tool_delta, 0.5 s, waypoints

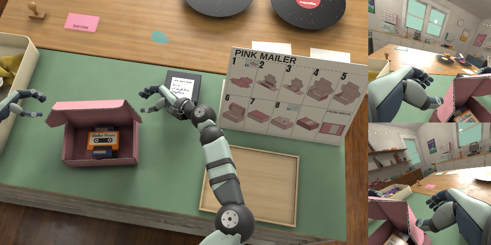R -116 921 450, -90 43 -10, -11 1 99, 39, tips 13 13 105, 18 66 105, 3 65 105, -11 66 102. L -422 921 437, 90 43 -3, -3 0 -100, 40, tips 12 -13 104, 18 -65 105, 4 -65 106, -11 -66 102. Base. Camera 1100, 1 92 38, 100 -1 0

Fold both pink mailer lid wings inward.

R504502515506500496501t500500500i500500500m500499500 L509498521494500503501t500499500i500500500m500500500r500501500 B500500500
